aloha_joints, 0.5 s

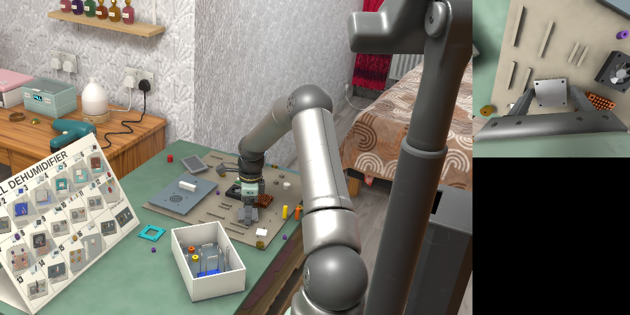R joints 59 54 15 84 -17 44 -66, 429 -454 25, 0 0 -100, 47 -88 0, 76. Torso joints 480. Base. Camera -114 744 921, 39 -79 -47, -88 -46 5
[1.032, 0.943, 0.259, 1.475, -0.302, 0.760, -1.145, 0.69, 0.480, 0.000, 0.000, 0.000]

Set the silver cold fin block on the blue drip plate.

[1.033, 0.936, 0.261, 1.477, -0.301, 0.767, -1.146, 0.46, 0.480, 0.000, 0.000, 0.000]
